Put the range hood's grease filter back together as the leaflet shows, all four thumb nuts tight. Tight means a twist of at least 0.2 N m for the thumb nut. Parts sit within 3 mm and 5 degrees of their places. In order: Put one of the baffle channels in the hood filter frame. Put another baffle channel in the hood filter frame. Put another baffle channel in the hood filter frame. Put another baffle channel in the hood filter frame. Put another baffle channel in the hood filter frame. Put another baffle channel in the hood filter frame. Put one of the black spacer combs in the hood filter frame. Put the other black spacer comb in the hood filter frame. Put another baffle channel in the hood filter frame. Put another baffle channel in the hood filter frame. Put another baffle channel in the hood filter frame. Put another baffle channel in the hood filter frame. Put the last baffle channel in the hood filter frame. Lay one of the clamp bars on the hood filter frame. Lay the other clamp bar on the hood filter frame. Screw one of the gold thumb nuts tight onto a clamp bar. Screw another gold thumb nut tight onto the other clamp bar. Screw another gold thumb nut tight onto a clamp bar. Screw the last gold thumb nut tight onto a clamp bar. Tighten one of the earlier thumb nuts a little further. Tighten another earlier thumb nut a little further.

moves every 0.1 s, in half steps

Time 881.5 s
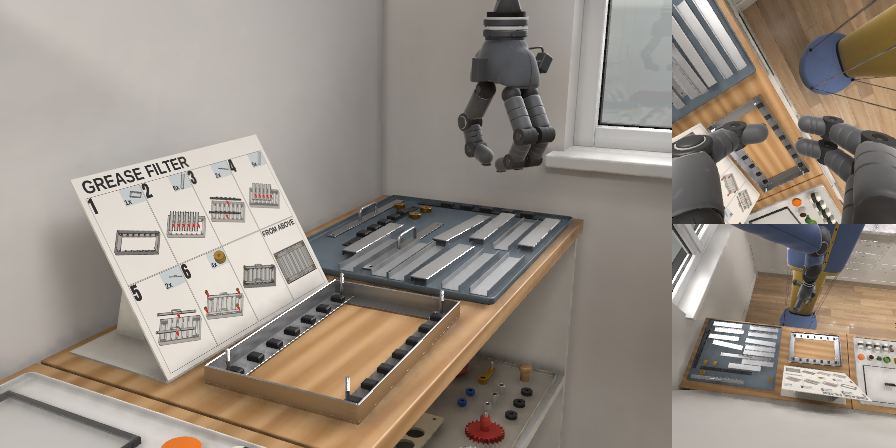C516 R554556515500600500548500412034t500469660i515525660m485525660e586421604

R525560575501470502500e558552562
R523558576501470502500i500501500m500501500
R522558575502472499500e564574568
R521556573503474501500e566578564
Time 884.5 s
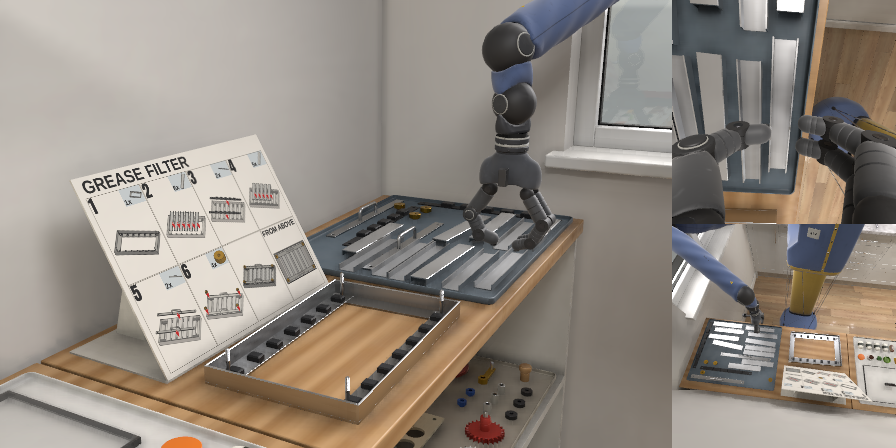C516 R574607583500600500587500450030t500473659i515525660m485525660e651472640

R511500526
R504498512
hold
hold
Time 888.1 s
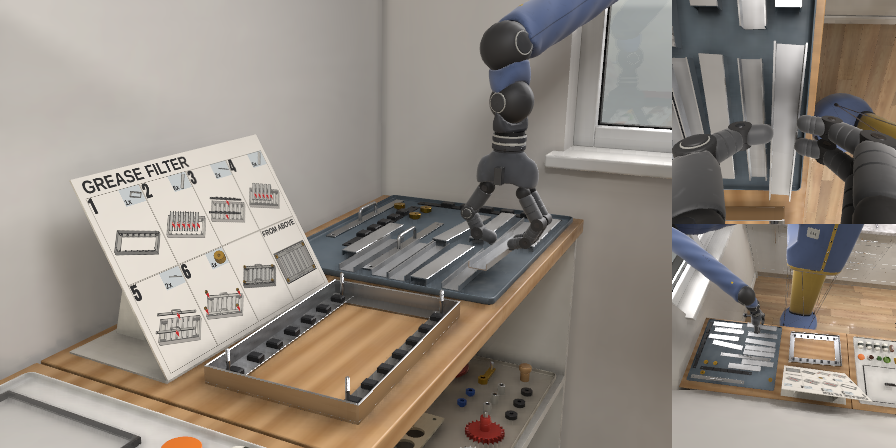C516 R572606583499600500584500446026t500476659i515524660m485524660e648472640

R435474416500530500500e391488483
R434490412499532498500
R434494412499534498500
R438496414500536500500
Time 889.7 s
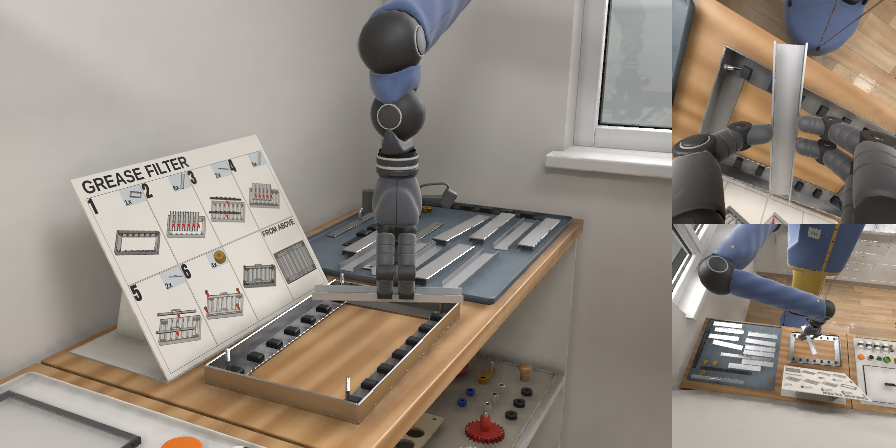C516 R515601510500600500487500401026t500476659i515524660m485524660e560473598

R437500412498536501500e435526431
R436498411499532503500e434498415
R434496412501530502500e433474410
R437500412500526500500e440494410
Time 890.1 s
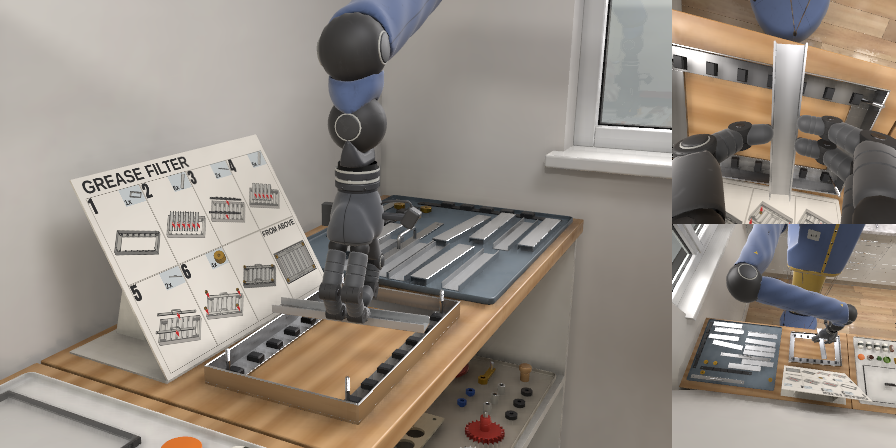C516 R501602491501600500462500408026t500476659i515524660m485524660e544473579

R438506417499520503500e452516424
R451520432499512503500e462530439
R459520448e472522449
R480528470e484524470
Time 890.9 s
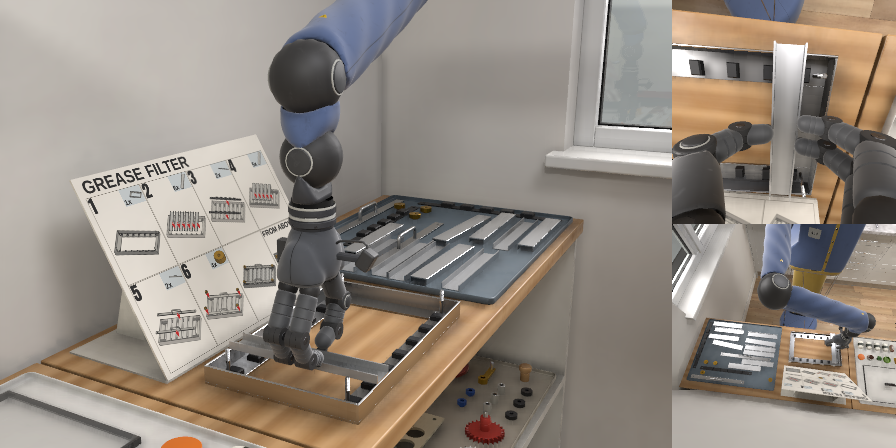C516 R488609475500600500453500412026t500476659i515524660m485524660e534479562

hold
hold
R497498499
R494500502
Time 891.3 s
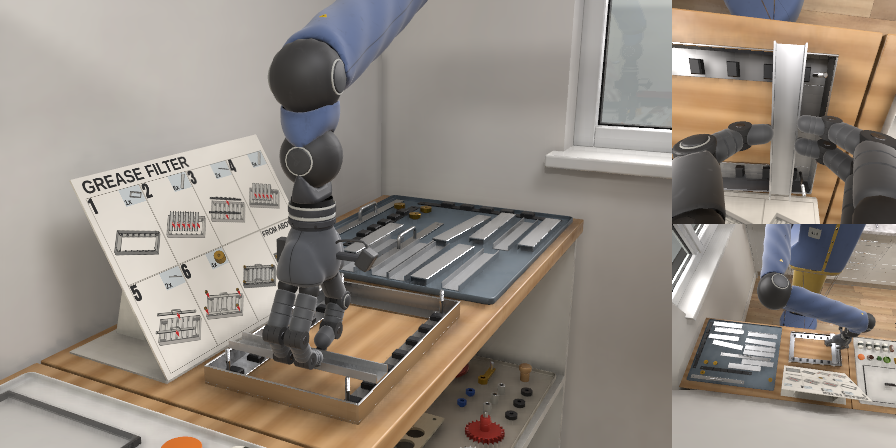C516 R487609475500600500453500412026t500476659i515524660m485524660e534479562

R493502505
R493502505
R496504501
R499508498
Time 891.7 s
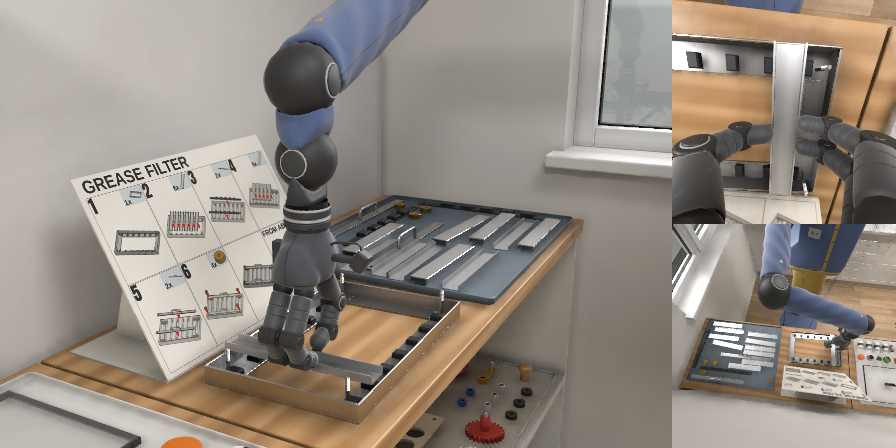C516 R486610476500600500453500412026t500476659i515524660m485524660e534480562

R501510497
R501510497
R502508499
R502508499
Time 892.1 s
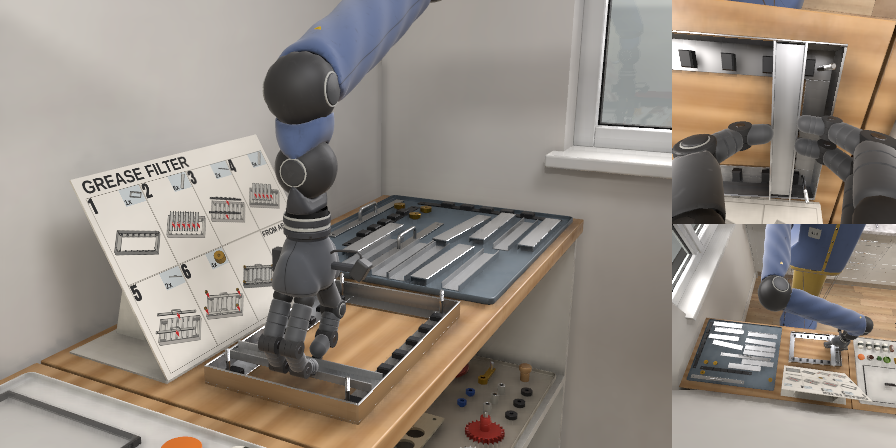C516 R486613476500600500453500412026t500476659i515524660m485524660e534482562

R502508499
R501510497
R501508497
R501508497
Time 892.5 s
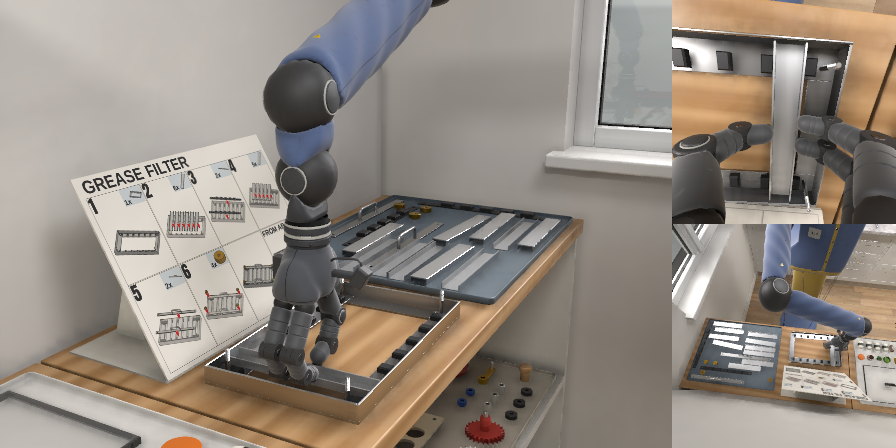C516 R486615476500600500453500412026t500476659i515524660m485524660e534484561

R502508499
R502510499
R501510497
R501498497
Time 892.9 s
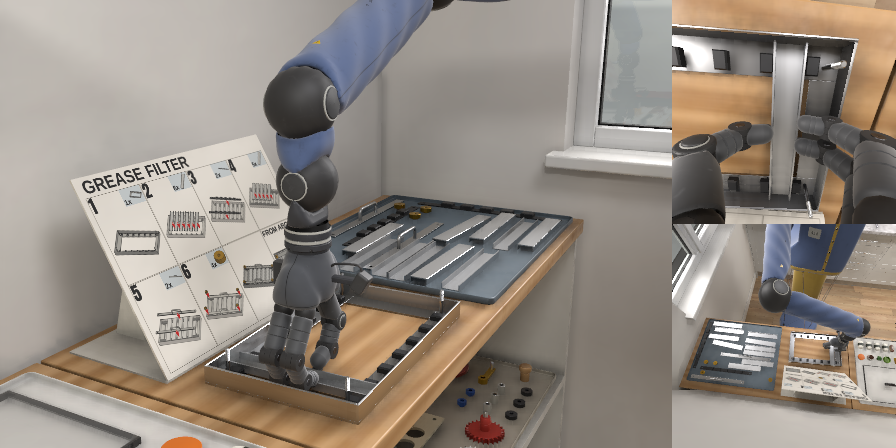C516 R486617476499600500452499412026t500476659i515524660m485524660e534485562

hold
hold
Rt500514492i500490496m500490496
hold
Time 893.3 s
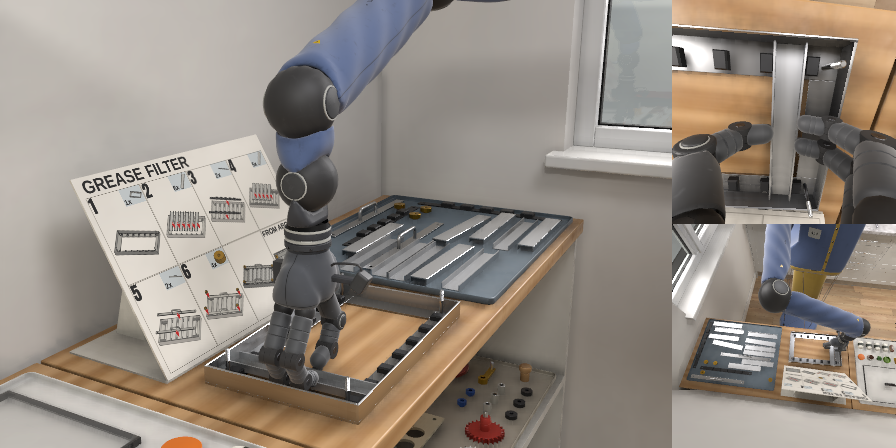C516 R486617476500600500452499412026t500476659i515524660m485524660e534485562

hold
Rt500513492
R499498496t500507496i500495498m500495498
R499496496t500499500i500501500m500501500
Rt500498500i500502500m500502500
R501494497t500497500i500503500m500503500
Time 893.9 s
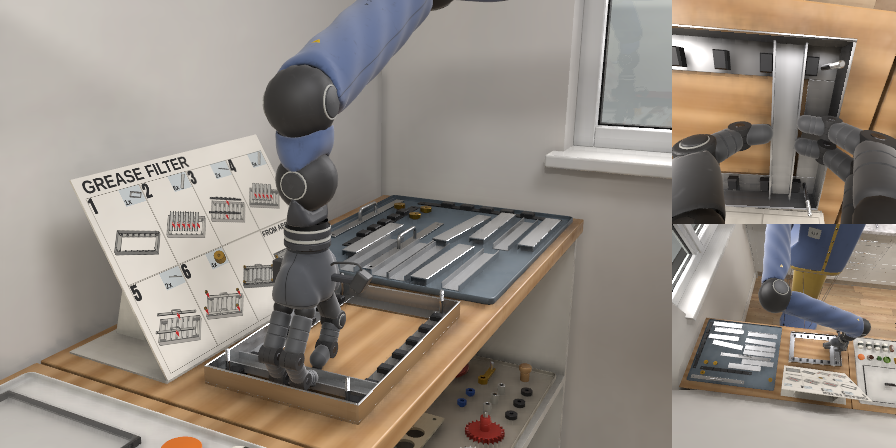C516 R486617476499600500453499412026t500475659i515524660m485524660e534485561

R501492497t500498500
R502488499
R507474507t500499500i500499500m500499500
R515460519500504500500i500499500m500499500
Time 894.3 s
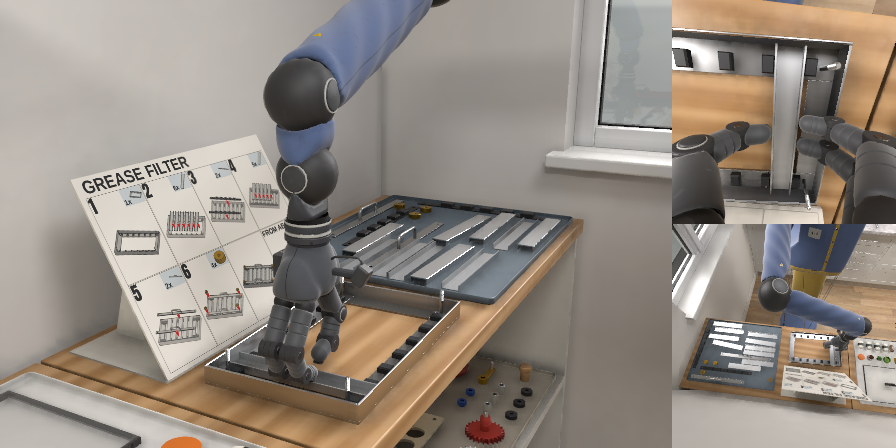C516 R486615476500600500453500412031t500473659i515527660m485527660e535483563

R534464545500514500500
R551476570500524500500
R556486581499530498500e550494582
R556492581501534497500e551496577
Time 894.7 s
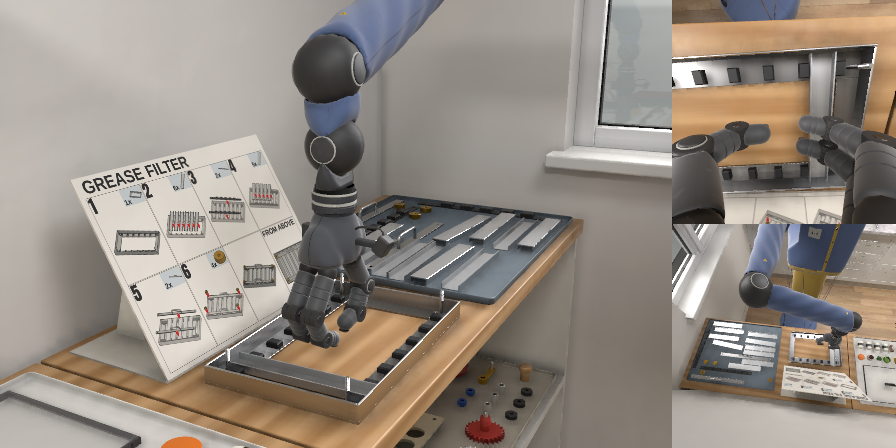C516 R495608490499600500439499421031t500473659i515526660m485526660e543480578

R552496576502536499500e555504576
R549498568500536500500e552506568
R546498563500536500500
R546500563501536497500
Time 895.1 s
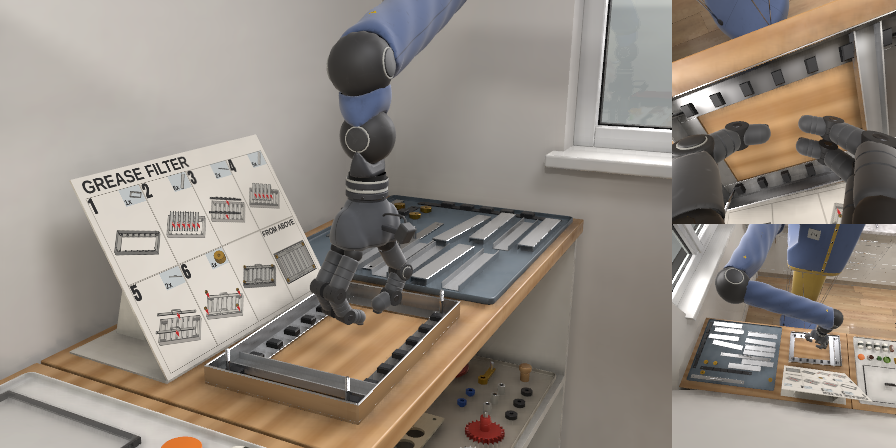C516 R507608507499600500420499441031t500473659i515526660m485526660e556481594

R543496563501536497500
R542500561502536499500
R543500558500534500500e559504554
R543498558500536500500e560500551
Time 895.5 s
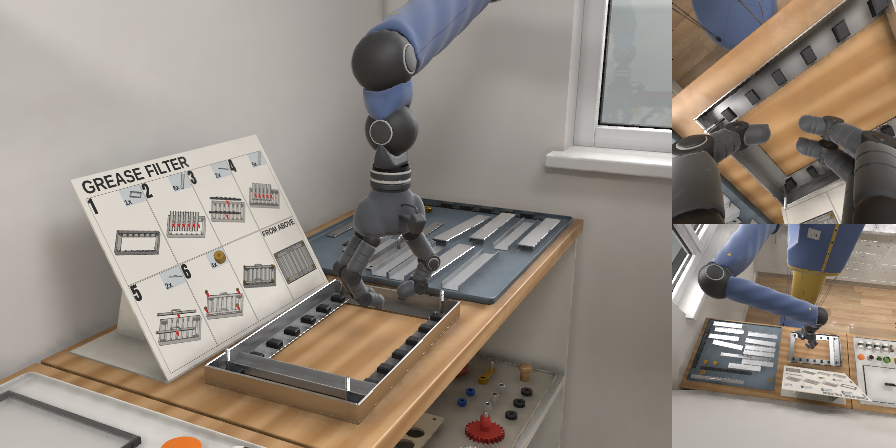C516 R515608519499600500408499462031t500473659i515526660m485526660e568482606

R543498558502536499500e561504550
R540500558502534499500e560506548
R538496559500534500500e563498546
R544498560499536498500
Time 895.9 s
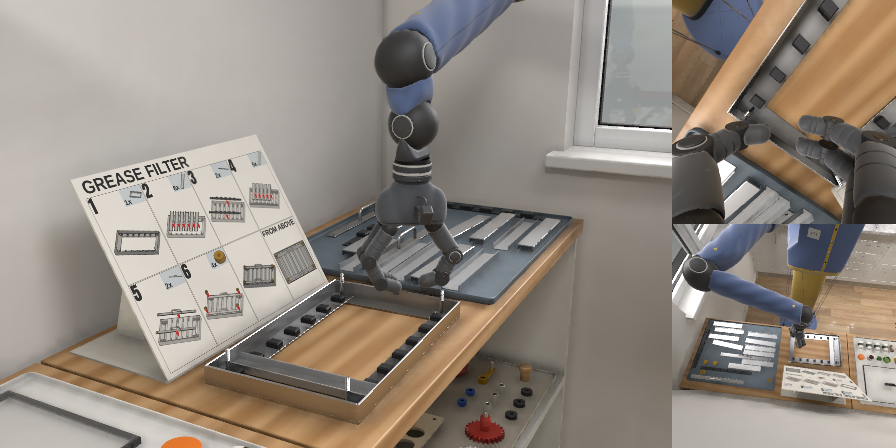C516 R525608534499600500400499491031t500473659i515526660m485526660e582482616

R542494561500536500500
R545500561502536499500
R547500565502536499500e576502540
R547498567500536500500e583496540
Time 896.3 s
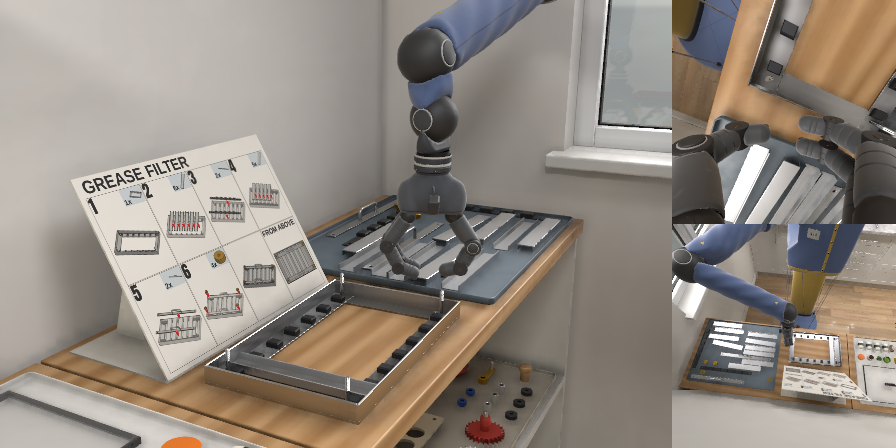C516 R535608549500600500402500520031t500473659i515526660m485526660e598482626

R549498571500534500500e591498539
R555498576500534500500e599502538
R555496579500532500500e602500534
R555498576502526499500e599500531
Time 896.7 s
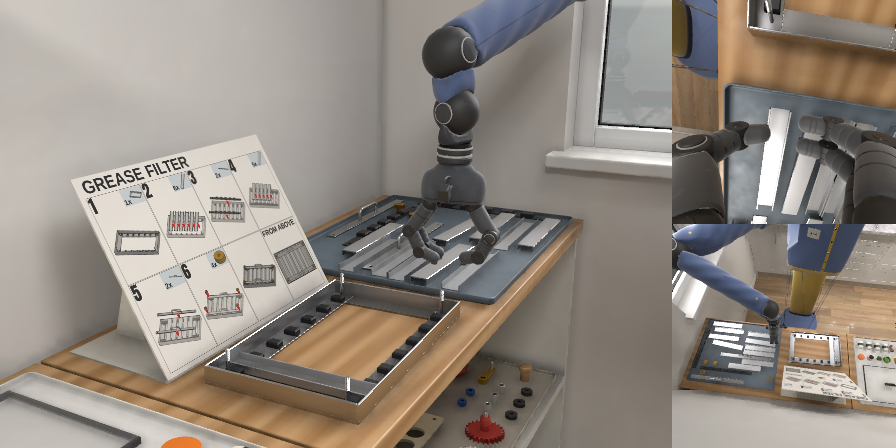C516 R547608566499600500410500544031t500473659i515526660m485526660e620482635

R547496565502516499500e584496522
R538498552e570496517
R526498538e551500511
R517498525e533498506
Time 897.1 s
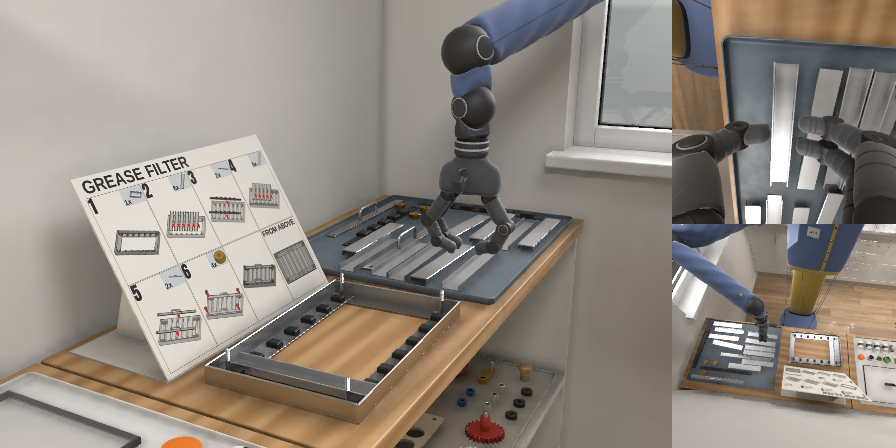C516 R555608579500600500414500551031t500473659i515526660m485526660e635481638

R510498510
hold
R501498497
hold
hold
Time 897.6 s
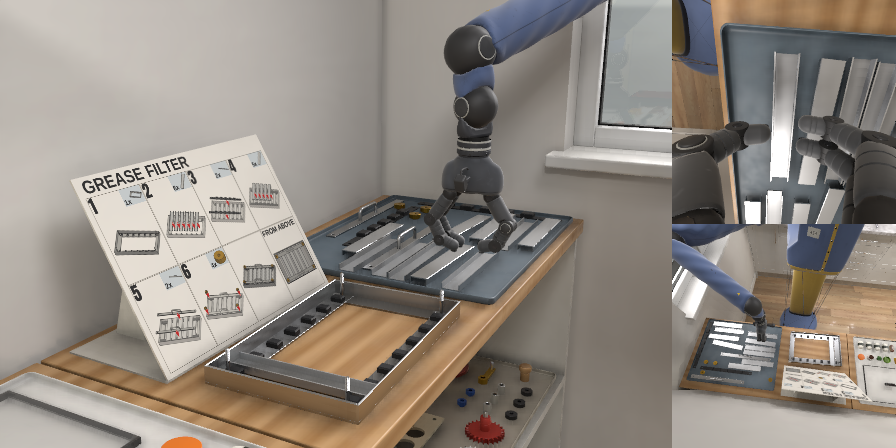C516 R557608581500600500414500550031t500473659i515526660m485526660e637480639

hold
R503512498t500498500i500502500m500502500
R503528498
R503532498
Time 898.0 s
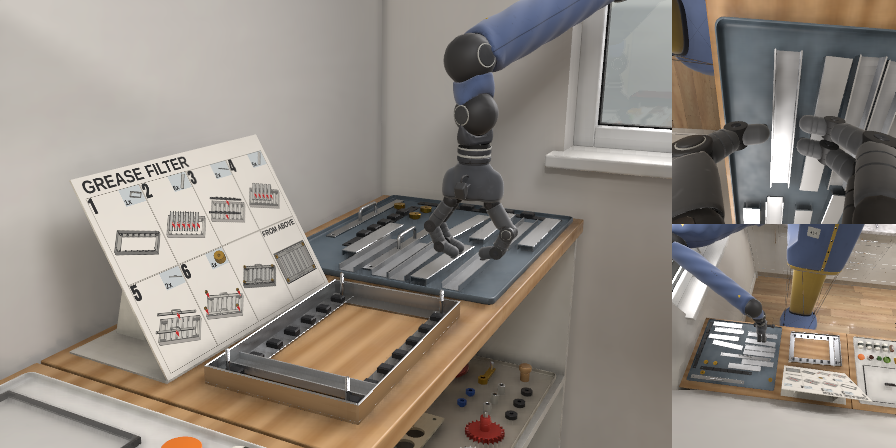C516 R557612581500600500414500550034t500471659i515527660m485527660e636482639

R501530497
R501524497
R501516497
R501506497
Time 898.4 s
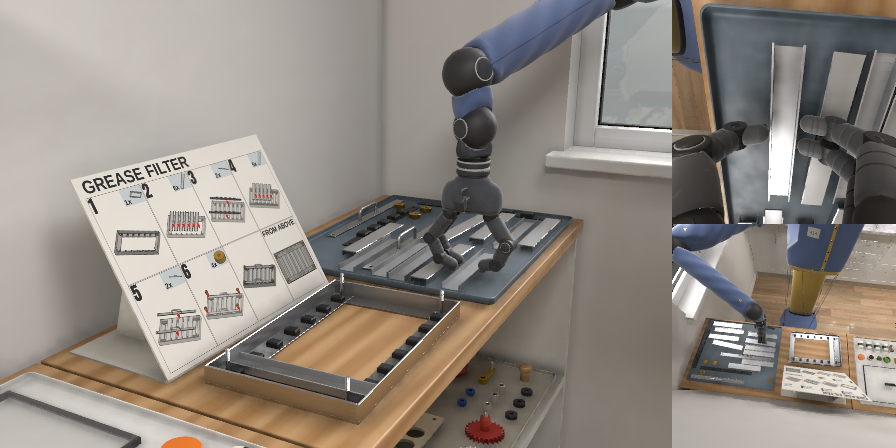C516 R557617581500600500414500550035t500471659i515528660m485528660e635486638

hold
hold
Rt500505500i500496500m500496500
R501498497t500512500i500488500m500488500
Rt500504499i500497499m500497499
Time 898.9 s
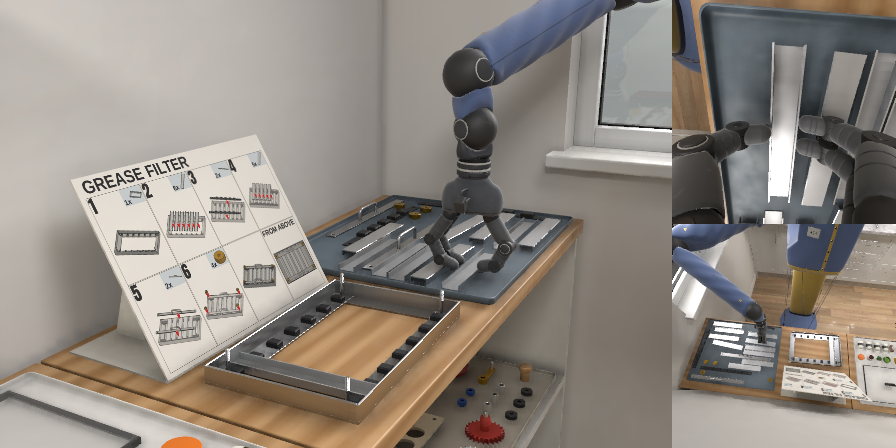C516 R557618581500600500414500550027t500475659i515524660m485524660e636486638

Rt500503498i500498498m500498498
Rt500502497i500500498m500500498
Rt500504498i500498499m500498499
R501494497
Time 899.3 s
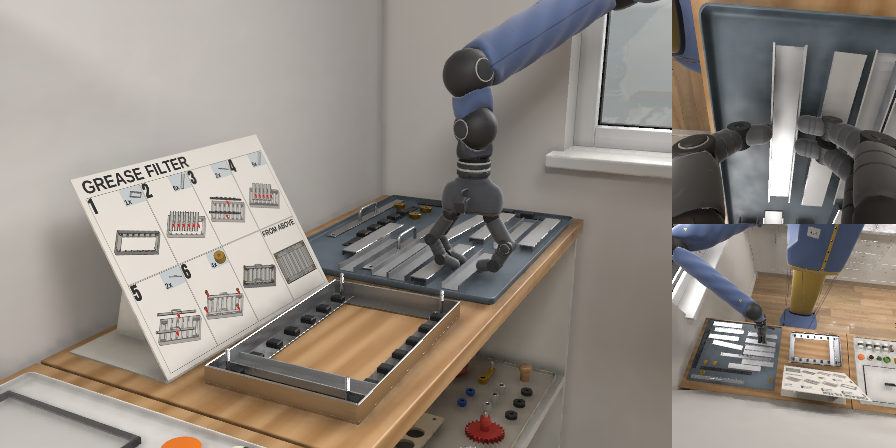C516 R557617581500600500414500550027t500475658i515524659m485524659e636486638

R502474496
R499450491500498500500e508470504
R483436473500488500500t500505498i500496499m500496499e483460500
R468434450500476500500
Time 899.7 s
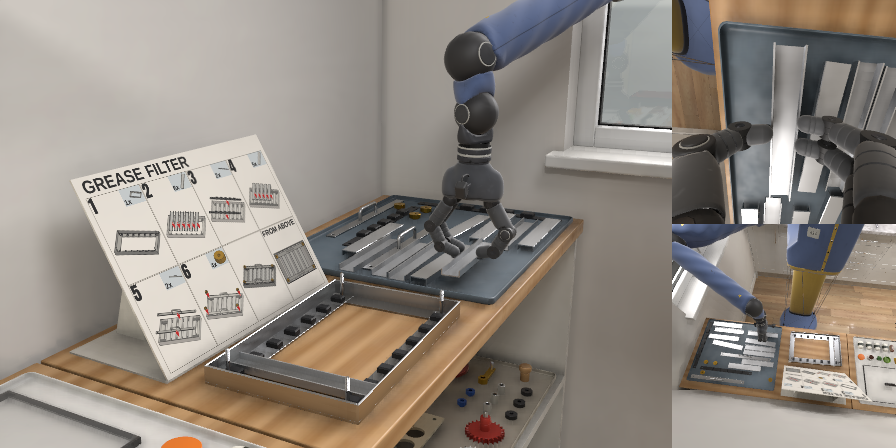C516 R556609578499600500412499547026t500476658i515524660m485524660e634481638

R455450431501468497500t500506497i500495498m500495498
R447470423502464499500i500494498m500494498
R449486423500464500500t500507497e414494474
R454492427500464500500e419496474
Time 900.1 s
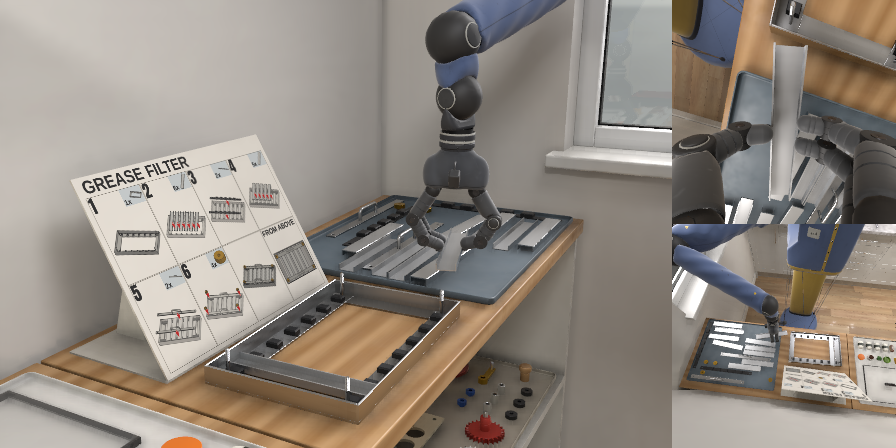C516 R545602563500600500403500523026t500476659i515524660m485524660e616477633

R457494430500464500500t500508496i500493497m500493497e422502471
R459498431500464500500e425504469
R459498434500466500500t500509496i500492497m500492497e431504470
R458496436500466500500e435504470
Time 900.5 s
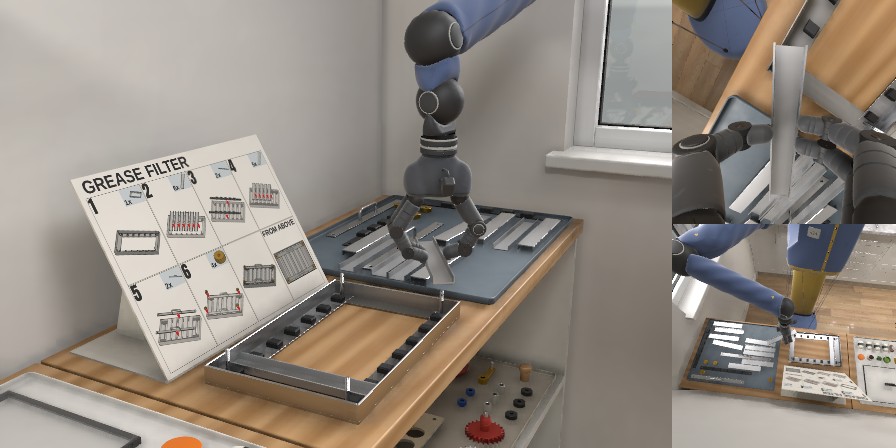C516 R535602549500600500400500495026t500476659i515524660m485524660e598477626

R460496435500464500500t500510495m500491496e436502467
R460496435498464501500t500511494i500491496e437496461
R460498438498466501500e442502465
R460498438500464500500t500512494i500490496m500490496e440504459
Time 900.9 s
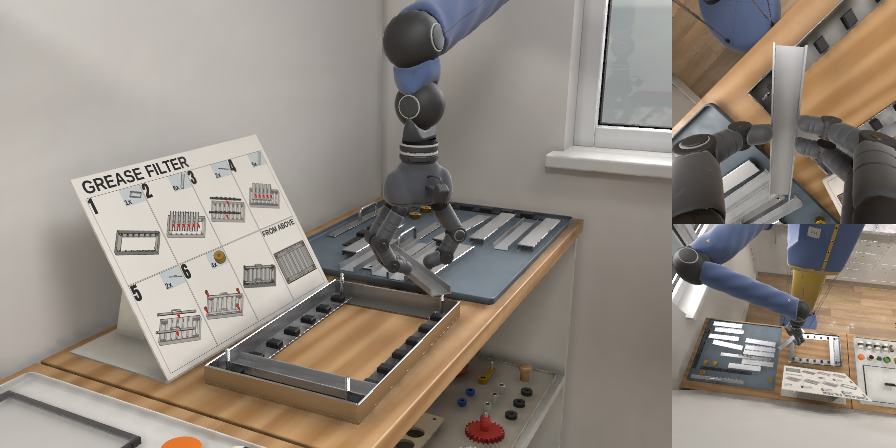C516 R526601535500600500405500469026t500475659i515524660m485524660e583476617

R461498437500464500500
R460494435501466502500t500513493m500489495
R459496434501466502500e442496455
R458498432500464500500t500514492i500489495e441494451
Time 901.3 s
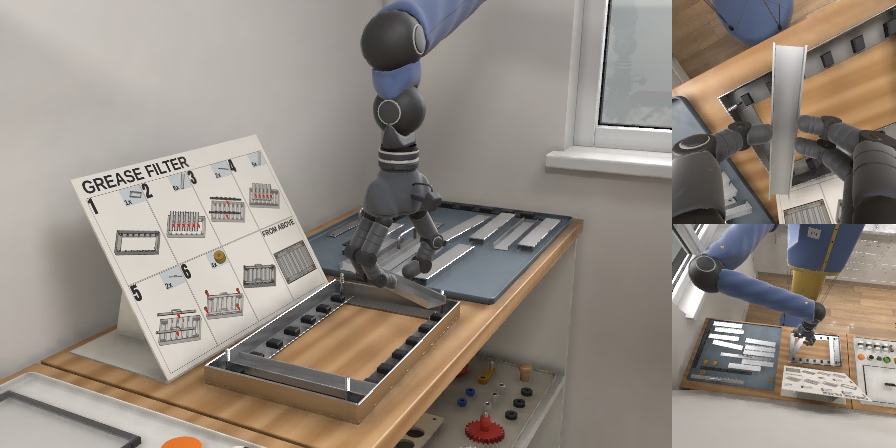C516 R517601521500600500417500444026t500475659i515524660m485524660e568476606

R457498430500464500500
R456498429500464500500
R451498422498464501500
R449500419499466503500e442498433
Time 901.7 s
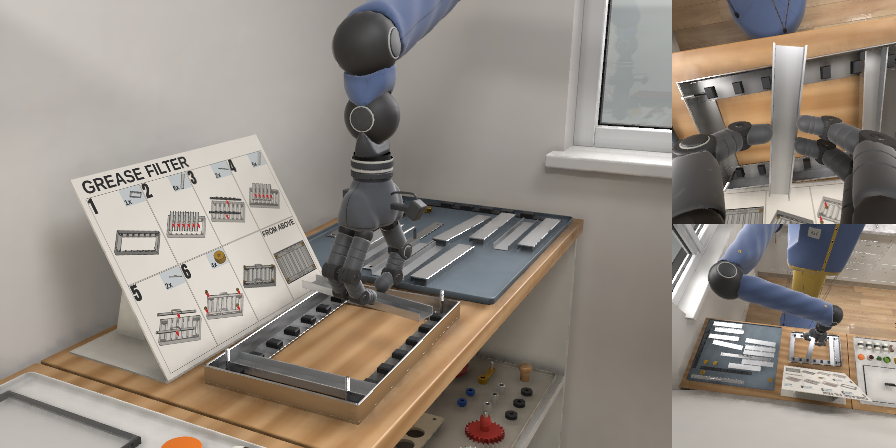C516 R507602506500600500436500423026t500475659i515524660m485524660e555476593

R449504419501468502500
R448508422501474502500
R459518434500484500500
R469522451
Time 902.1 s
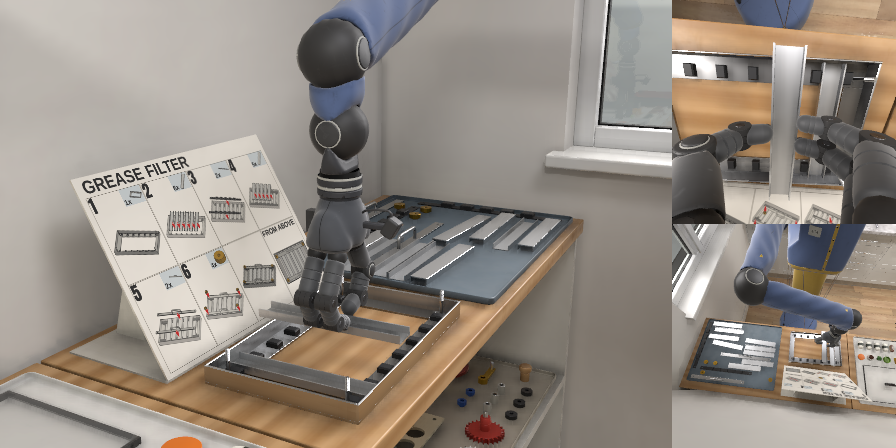C516 R496604489501600500452501412026t500475659i515524660m485524660e543478577

R483526473499500503500
R496524491
R502514499
hold
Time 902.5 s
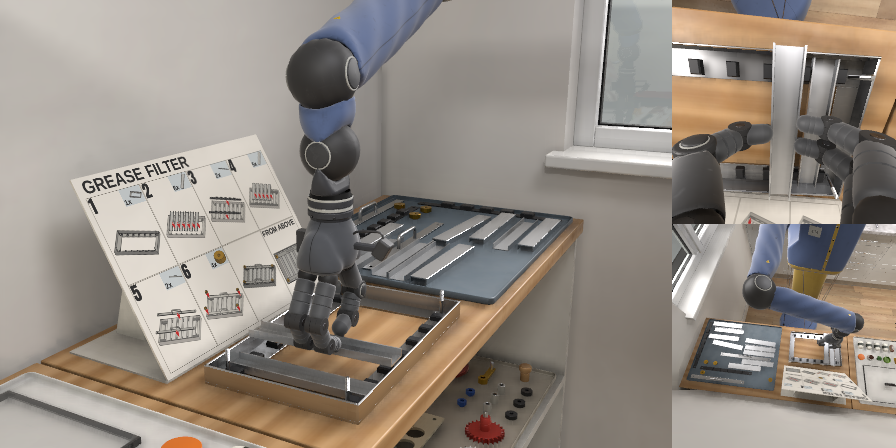C516 R493609486500600500452500412026t500475659i515524660m485524660e541482573

hold
hold
R498498497
R494500499
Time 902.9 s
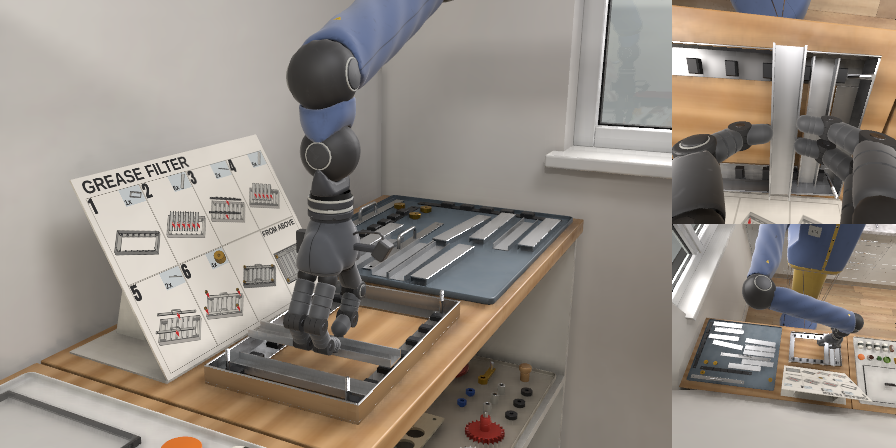C516 R493610486499600500452500412026t500475659i515524660m485524660e541482573

R494504502
R497506499
R499506498
R501508497
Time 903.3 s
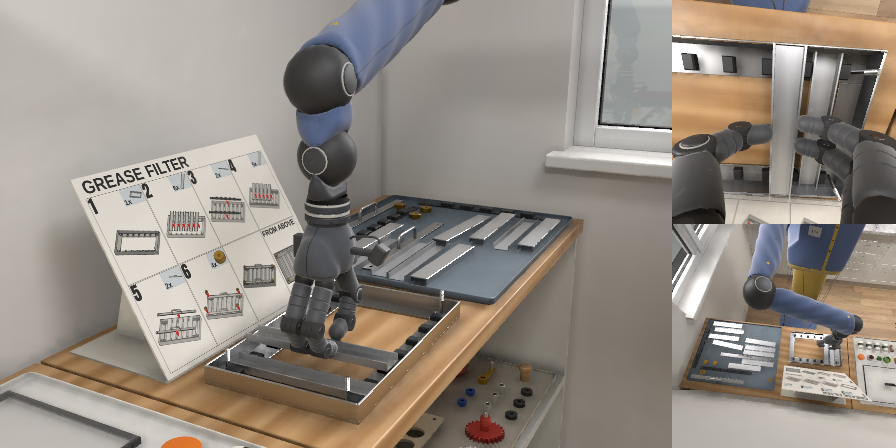C516 R492611487500600500452500412026t500475659i515524660m485524660e541483573

R501508497
R501508497
R501506497
R502506499
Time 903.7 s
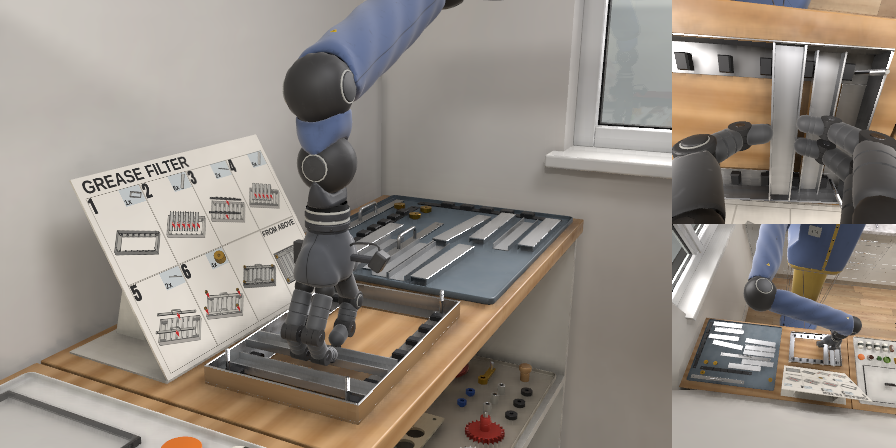C516 R492614486500600500452500412026t500475659i515524660m485524660e541485573

R502508499
R501508497
R501508497
R501508497
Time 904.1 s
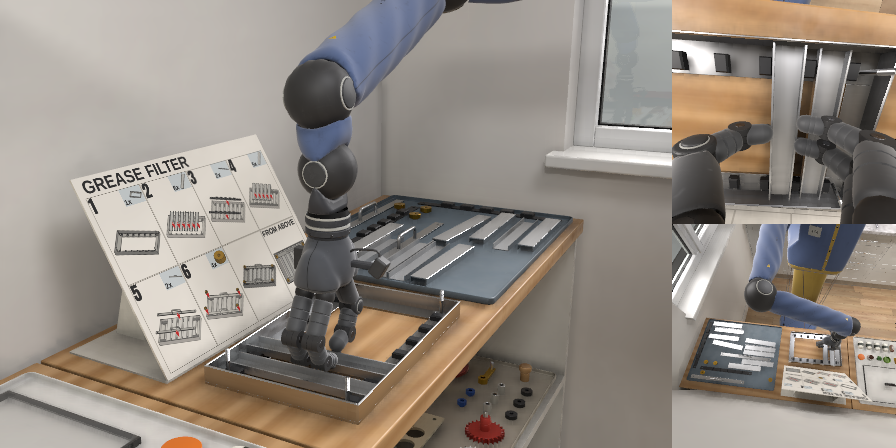C516 R492616487500600500452500412026t500475659i515524660m485524660e541486573

R501508497
R501508497
R501506497
R501498497
hold
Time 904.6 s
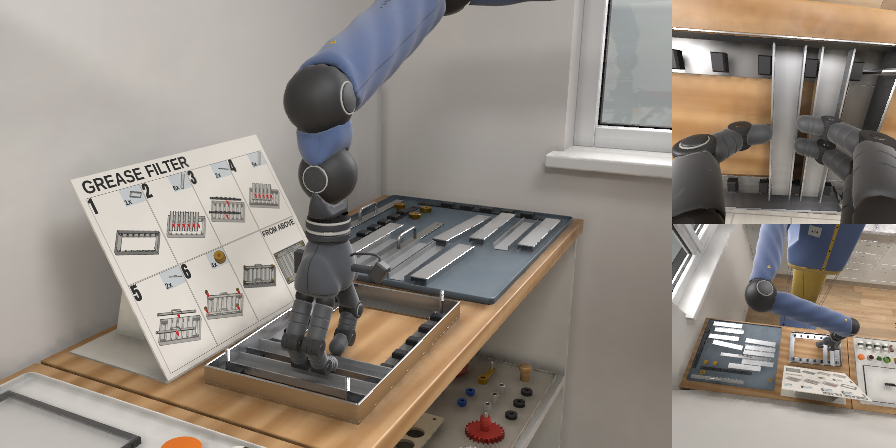C516 R492617487499600500452500412026t500475659i515524660m485524660e541487573

hold
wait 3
R501496497t500513493i500491497m500491496
Rt500506498i500496499m500496499
R501496497t500499500i500501500m500501500
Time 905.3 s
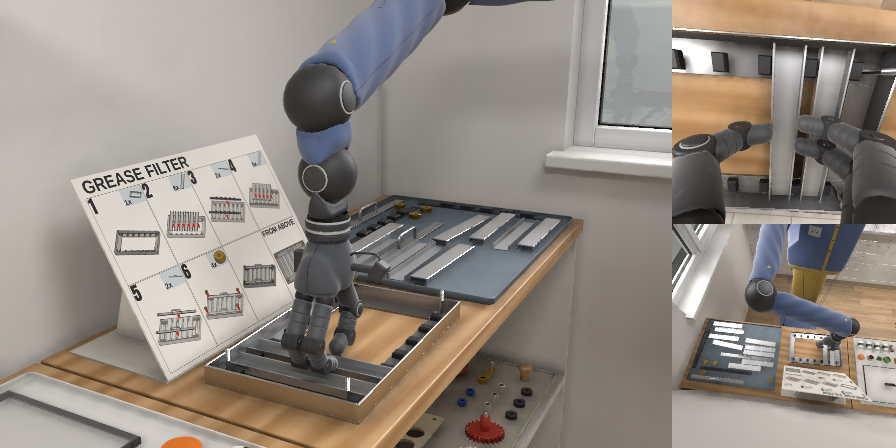C516 R492617487499600500452500412026t500475659i515524660m485524661e541487573

R502494496t500498500i500502500m500502500
R502492496t500497500i500503500
R502488499i500502500
R506472508t500499500
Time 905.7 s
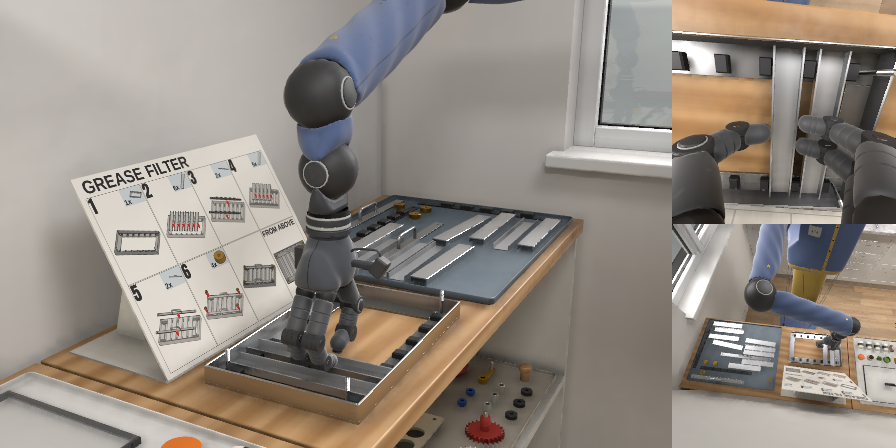C516 R492615487499600500452500412030t500473659i515526660m485525660e541486573

R514458520
R531462544500494500500
R548474569501488497500e543472565
R558486584501484497500e554476574
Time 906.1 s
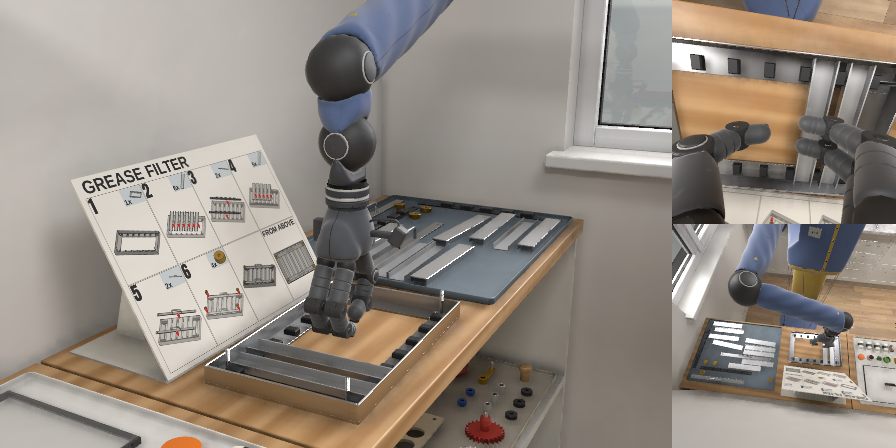C516 R499609497500600500456500410031t500473659i515526660m485526661e547480583

R558492584500480500500e560480576
R558496584500476500500
R558500584501474497500
R556496585501474497500
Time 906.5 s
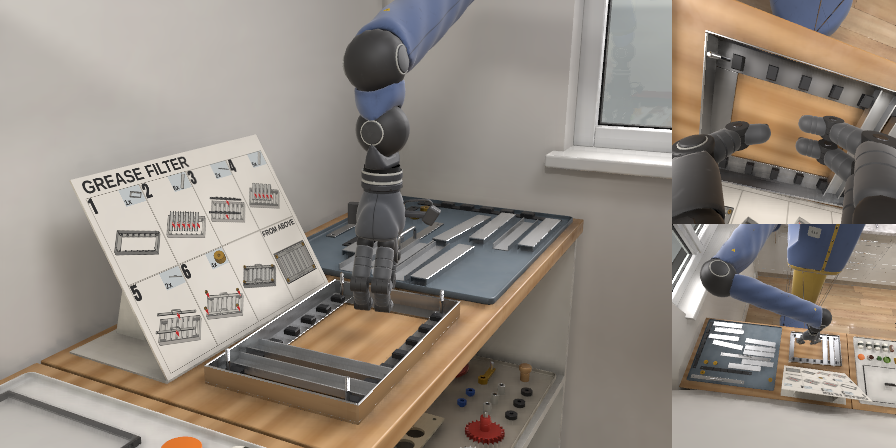C516 R513607518500600500475500403031t500473659i515526660m485526661e562476600

R558498584502472499500e573482566
R558498584502470499500e577478566
R558498584500470500500e582480562
R559498586502470499500e586486562
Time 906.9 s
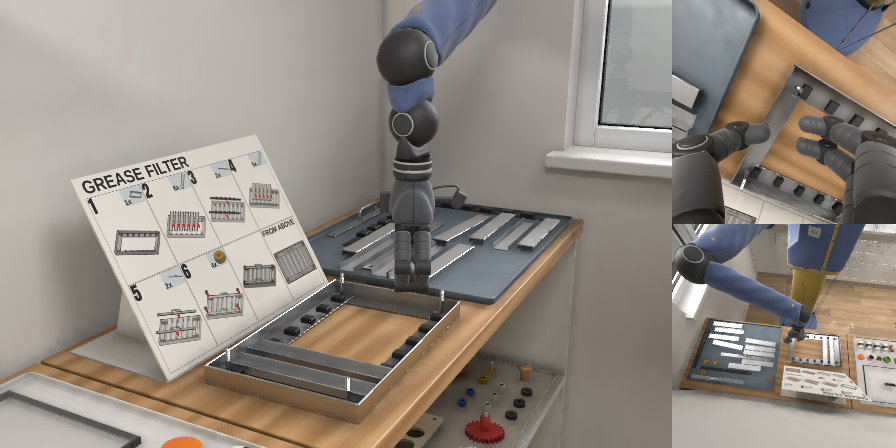C516 R524608535499600500495500400031t500473659i515526660m485526661e579472614

R556496585502468499500e584484554
R555496583501468497500e587484552
R558500584501468497500e594486552
R559498586500466500500e598486547
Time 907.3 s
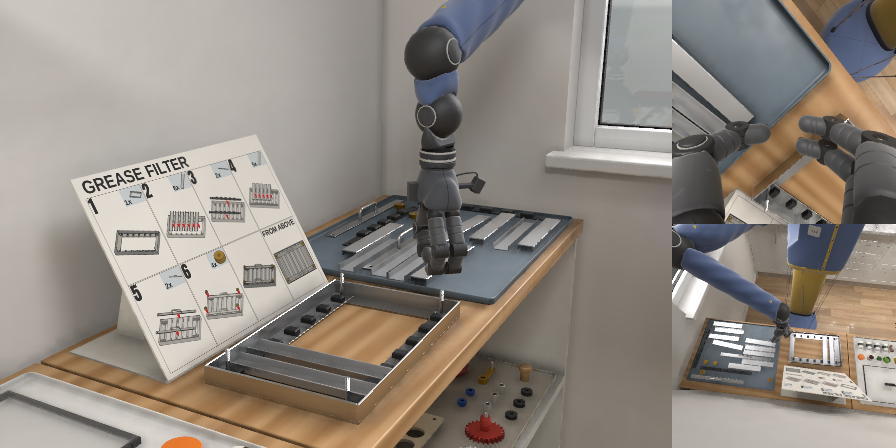C516 R537608555500600500519500402031t500473659i515526660m485526661e598468626

R558496584500466500500e596488541
R558496584502468499500e597486538
R558496584502468499500e603492536
R558498584502468499500e617524536
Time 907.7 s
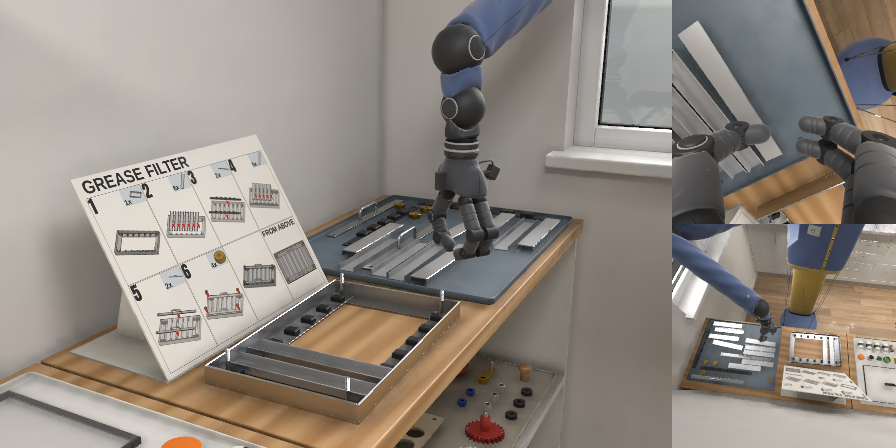C516 R552607577500600500547500411031t500473659i515526660m485526661e620465634

R556500585502468499500
R559498586502468499500
R555496583500470500500e606510517
R558498584500472500500e617524514
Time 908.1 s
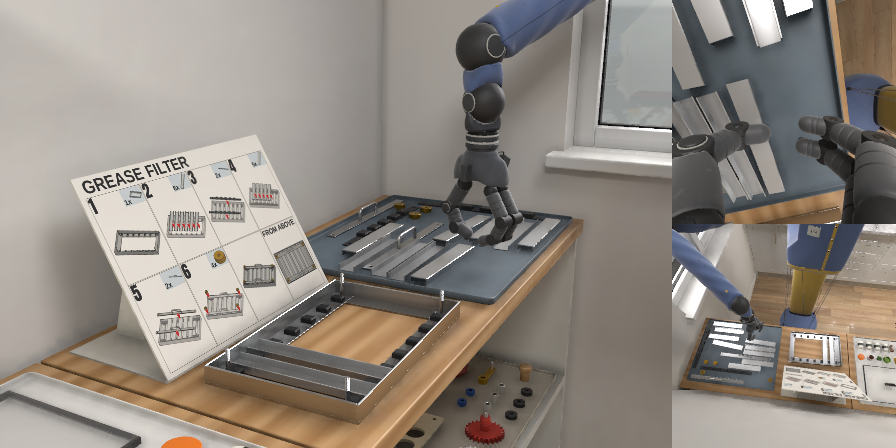C516 R563608594500600499564499423031t500473659i515526660m485526661e645469640

R558496584503472501500
R558498584503474501500
R556498585502476499500
R557498587502476499500
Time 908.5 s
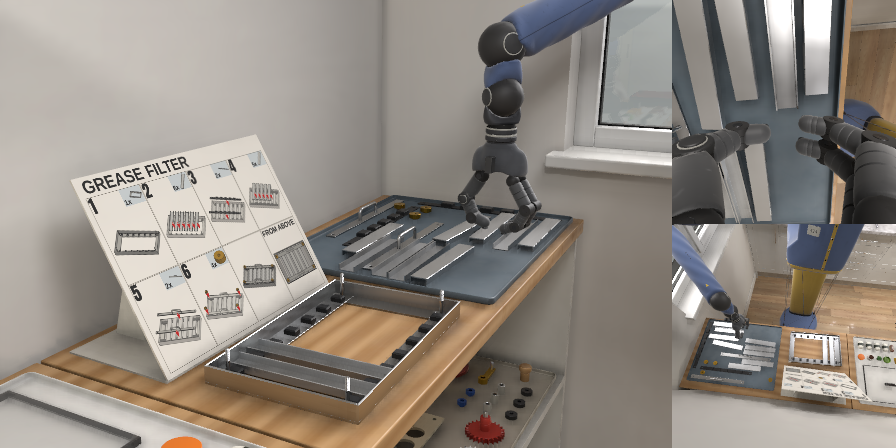C516 R577608615500600499580500440031t500473659i515526660m485526661e667471641

R556496585502478499500e586516494
R556496581502484499500
R555498579502490499500
R547496567
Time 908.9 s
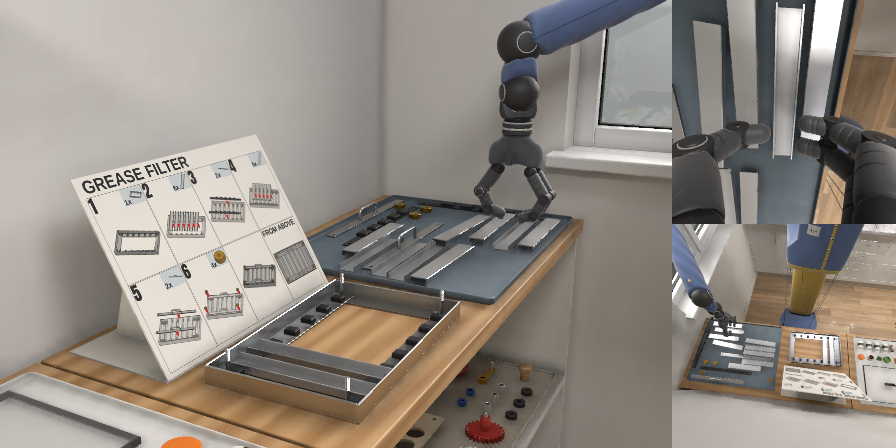C516 R588608632500600499586499449031t500473659i515526660m485526661e684473639

R538496554501498502500
R527496539
R518496526
R508496512
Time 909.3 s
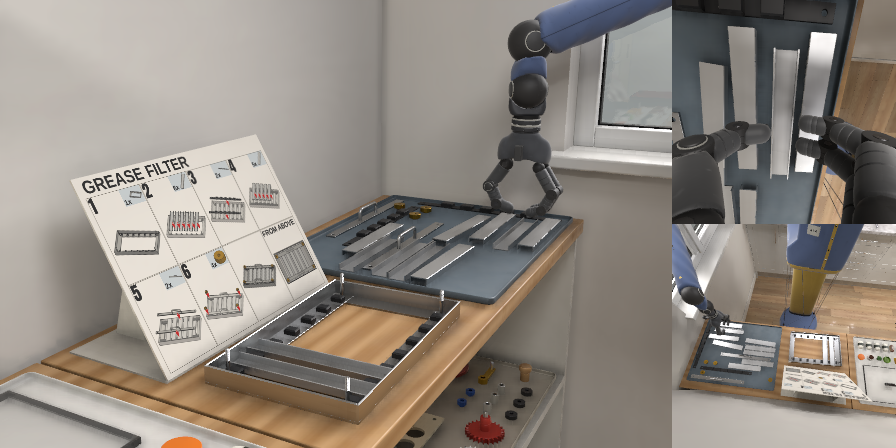C516 R595608642499600499586500450031t500473659i515526660m485526661e692474637

hold
hold
hold
R521490488499500496500e512512496
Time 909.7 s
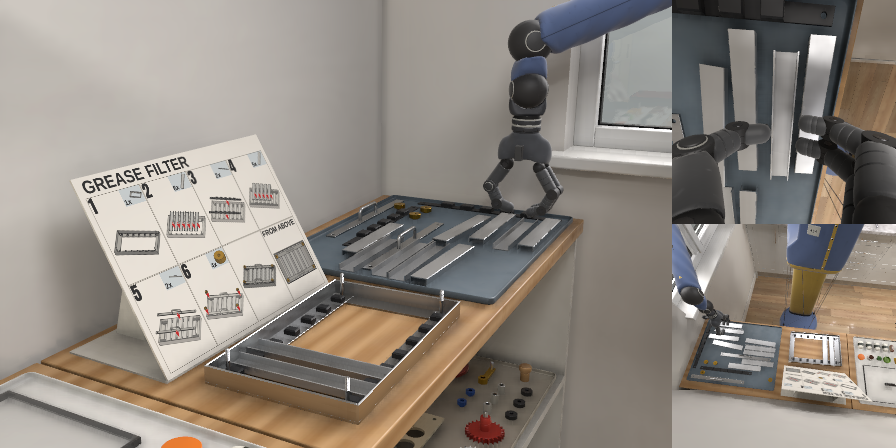C516 R595608642500600500586500449031t500473659i515526660m485526661e692474637

R541484479496500491500
R552480474495500489500
R551480472494500487500
R543486478
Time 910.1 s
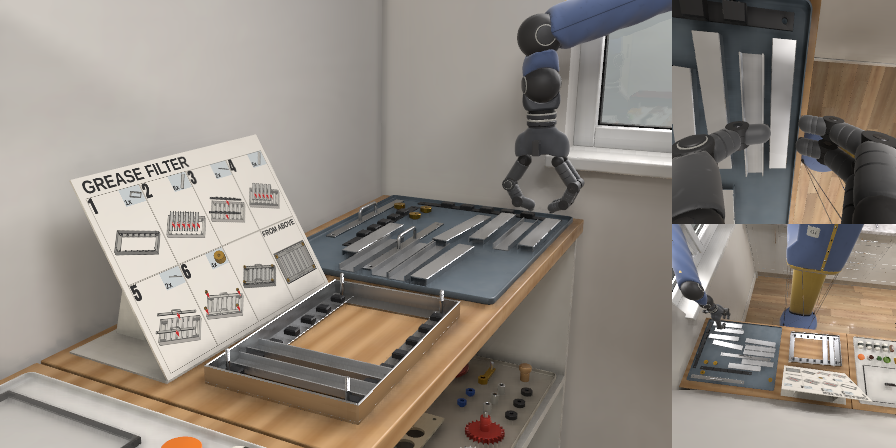C516 R606604637507600496586492450031t500473659i515526660m485526661e698475636

R527490486497500495500
R513494491
R504496495
hold
